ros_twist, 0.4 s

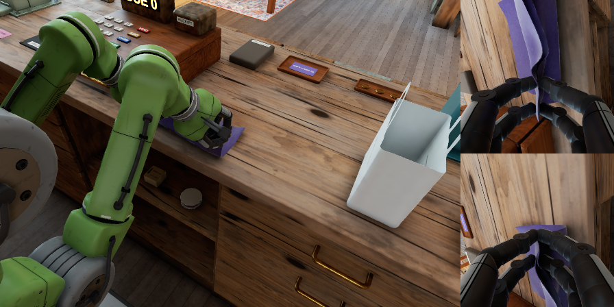R 478 -208 977, 61 -11 -78, -77 13 -62, 0, tips 18 -4 147, 18 6 148, -18 7 149, -18 -8 149. L 479 -56 977, 59 -16 -79, -76 21 -61, 0, tips 19 9 145, 18 -7 144, -18 -8 144, -18 8 145. Camera 51 -458 1414, 63 32 -71, 51 -86 7

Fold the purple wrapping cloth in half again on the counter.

right_twist: {linear: {x: 0.086, y: -0.004, z: -0.044}, angular: {x: 0.06, y: 0.36, z: 0.00}}
right_gripper: {position: 0.000}
right_thumb: {thumb_x: 0.000, thumb_y: 0.000, thumb_z: 0.000}
right_index: {index_x: 0.000, index_y: 0.000, index_z: 0.000}
right_middle: {middle_x: 0.000, middle_y: 0.000, middle_z: 0.000}
right_ring: {ring_x: 0.000, ring_y: 0.000, ring_z: 0.000}
left_twist: {linear: {x: 0.079, y: 0.003, z: -0.048}, angular: {x: 0.09, y: 0.32, z: 0.00}}
left_gripper: {position: 0.000}
left_thumb: {thumb_x: 0.000, thumb_y: 0.000, thumb_z: 0.000}
left_index: {index_x: 0.000, index_y: 0.000, index_z: 0.000}
left_middle: {middle_x: 0.000, middle_y: 0.000, middle_z: 0.000}
left_ring: {ring_x: 0.000, ring_y: -0.002, ring_z: 0.001}
